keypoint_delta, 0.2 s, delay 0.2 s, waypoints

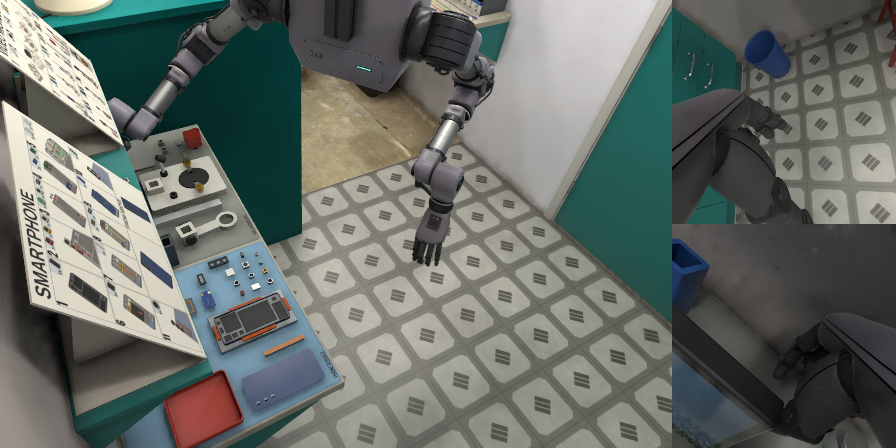R -662 963 1028, -13 99 -1, -81 -11 -58, 17, tips 15 24 124, 22 68 125, 5 44 74, -11 40 66, -27 38 59. L 315 1032 896, 24 94 25, 48 -34 81, 96, tips 15 12 123, 26 -105 124, 5 -106 125, -16 -106 122, -40 -102 103. Base. Camera 1857, 4 73 68, 100 -5 0

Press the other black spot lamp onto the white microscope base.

R487510493555494456541501460t500500500i500501500m500500500r500500500l500501500 L500500500 B500500500
